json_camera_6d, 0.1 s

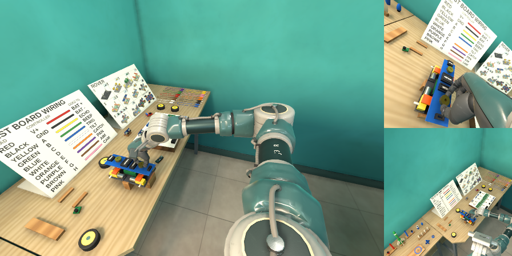R -198 138 656, 1 80 59, -89 -27 37, 10, tips 15 30 124, 15 65 125, 7 45 62, -10 43 56, -22 42 51. Base. Head -53 37. Camera 1382, 0 -80 -60
{"arm": {"position": [-0.198, 0.138, 0.656], "rotation": [-0.459, 0.531, -0.712, -0.888, -0.268, 0.373], "gripper": 0.010, "thumb": [0.015, 0.030, 0.124], "index": [0.015, 0.065, 0.125], "middle": [0.007, 0.045, 0.062], "ring": [-0.010, 0.043, 0.056], "little": [-0.022, 0.042, 0.051]}, "base": [0.000, 0.000, 0.000], "head": [-0.931, 0.638]}

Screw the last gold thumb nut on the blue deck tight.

{"arm": {"position": [-0.198, 0.139, 0.655], "rotation": [-0.759, 0.394, -0.519, -0.652, -0.451, 0.610], "gripper": 0.000, "thumb": [0.019, 0.047, 0.118], "index": [0.018, 0.048, 0.119], "middle": [0.007, 0.045, 0.062], "ring": [-0.010, 0.044, 0.055], "little": [-0.022, 0.042, 0.051]}, "base": [0.000, 0.000, 0.000], "head": [-0.928, 0.639]}
